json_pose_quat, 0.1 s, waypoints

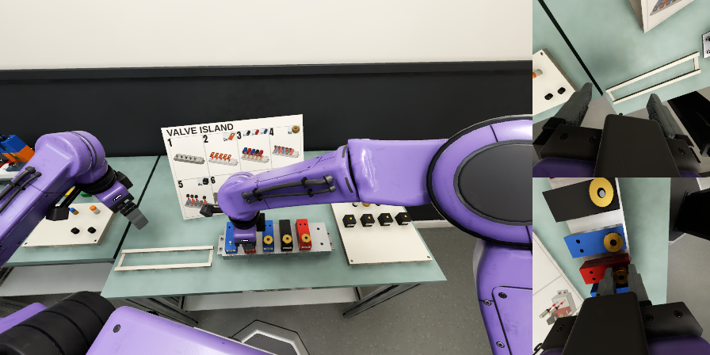R 345 124 82, 0 0 -100, -96 -28 0, 23. L 311 436 148, 0 0 -100, -32 -95 0, 92. Base. Head 14 49. Camera 125 19 610, 64 16 -75, 25 -97 0
{"right": {"position": [0.345, 0.124, 0.082], "rotation": [0.001, 0.800, -0.600, 0.002], "gripper": 0.023}, "left": {"position": [0.311, 0.436, 0.148], "rotation": [0.002, -0.987, 0.162, 0.000], "gripper": 0.092}, "base": [0.000, 0.000, 0.000], "head": [0.249, 0.848]}

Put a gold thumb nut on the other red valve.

{"right": {"position": [0.344, 0.125, 0.079], "rotation": [0.001, 0.795, -0.607, 0.002], "gripper": 0.014}, "left": {"position": [0.312, 0.437, 0.147]}, "base": [0.000, 0.000, 0.001], "head": [0.245, 0.848]}
